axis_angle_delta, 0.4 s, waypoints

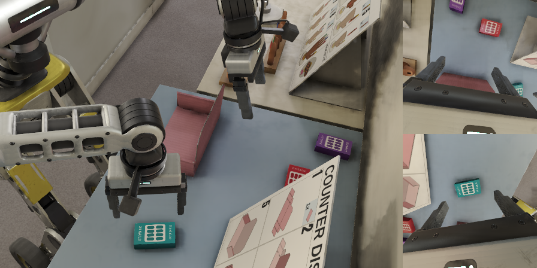R 512 -135 111, 0 -1 -100, -76 -65 1, 100. L 535 170 173, 25 8 -97, 30 -95 0, 102. Base. Camera 818 -431 753, -38 57 -73, 81 58 3

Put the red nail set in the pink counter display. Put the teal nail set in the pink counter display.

right position: 0.1 0.4 -3.4; rotation: 0.42 -0.05 -0.90 1.2
left position: 11.0 -1.8 -5.6; rotation: 0.34 -0.94 0.01 7.3
base: 0.0 0.0 0.0
